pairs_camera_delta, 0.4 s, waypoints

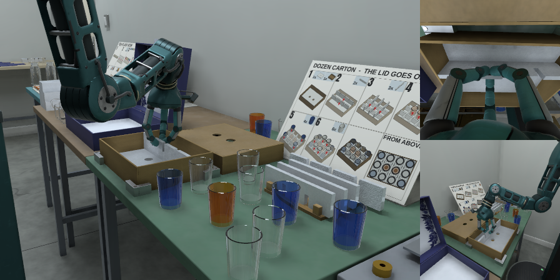R -131 2 1070, -9 97 21, 7 22 -97, 6, tips 0 -9 149, 7 4 148, -15 9 152. Base. Camera 363, 0 -96 -28

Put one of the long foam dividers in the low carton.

position x=+0 y=+1 z=+0 rotation rx=+0.1 ry=-0.1 rz=-0.2 grip=-1 thumb thumb_x=+0 thumb_y=-7 thumb_z=+1 index index_x=+5 index_y=+3 index_z=+1 middle middle_x=+4 middle_y=-1 middle_z=-3 | base forward=+0 left=+0 turn_left=+0.0
